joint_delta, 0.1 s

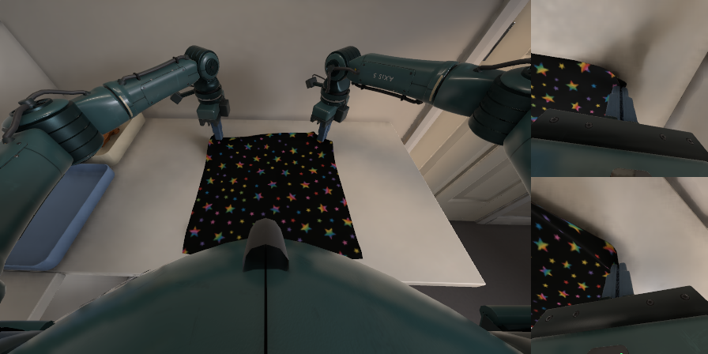R joints 90 24 -101 63 -85 81 -10, 587 -174 844, 0 0 -100, 74 -67 0, 2. L joints 80 19 -80 58 78 -90 122, 595 145 842, 0 0 -100, 100 -9 0, 2. Torso joints 327. Base. Head 0 52. Camera 105 0 1248, 62 0 -78, 0 -100 0

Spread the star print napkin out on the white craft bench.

R486489498474497489506501 L490484497465490513498502 B500500500 E501499
